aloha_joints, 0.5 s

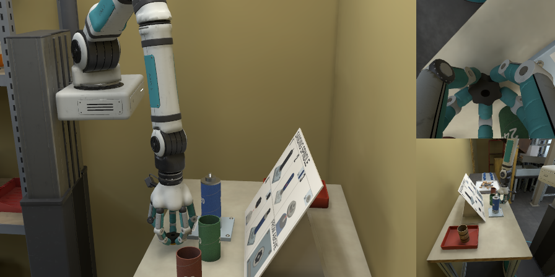R joints 53 48 124 1 9 -39, 290 -310 40, 0 0 -100, 97 -25 0, 31, tips 0 -23 146, 22 -8 146, 14 20 147, -14 19 146, -22 -7 146. Torso joints 861. Camera 393 -1379 619, -1 96 -29, 100 0 -2
[0.932, 0.835, 2.160, 0.011, 0.149, -0.688, 0.20, 0.000, -0.023, 0.146, 0.022, -0.008, 0.146, 0.014, 0.020, 0.147, -0.014, 0.019, 0.146, -0.022, -0.007, 0.146, 0.861]

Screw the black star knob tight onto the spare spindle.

[0.924, 0.609, 2.246, 0.002, 0.288, -1.020, 0.10, 0.000, -0.013, 0.140, 0.008, -0.003, 0.138, 0.005, 0.005, 0.138, -0.005, 0.008, 0.139, -0.008, -0.002, 0.138, 0.861]
